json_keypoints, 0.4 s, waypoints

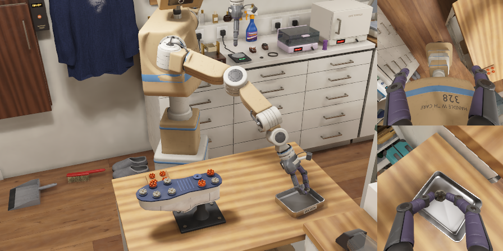R 570 -561 861, 49 -19 -85, -35 -94 1, 19, tips 0 -18 145, 0 18 146. L 283 -28 1268, 0 0 -100, 0 -100 0, 126, tips 0 75 146, 0 -74 147. Base. Camera 361 -1873 1880, -14 86 -50, 99 14 -4
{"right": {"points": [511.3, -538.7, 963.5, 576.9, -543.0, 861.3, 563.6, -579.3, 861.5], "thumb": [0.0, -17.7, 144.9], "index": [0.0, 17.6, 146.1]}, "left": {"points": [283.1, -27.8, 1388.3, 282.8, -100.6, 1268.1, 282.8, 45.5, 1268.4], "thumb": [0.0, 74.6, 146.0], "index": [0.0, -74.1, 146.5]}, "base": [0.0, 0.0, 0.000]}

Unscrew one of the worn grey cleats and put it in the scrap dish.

{"right": {"points": [512.0, -537.8, 933.3, 575.1, -548.9, 831.2, 566.9, -571.3, 831.3], "thumb": [0.0, 0.0, 137.1], "index": [0.0, -7.7, 135.3]}, "left": {"points": [283.0, -27.8, 1388.3, 282.8, -100.6, 1268.2, 282.8, 45.5, 1268.5]}}
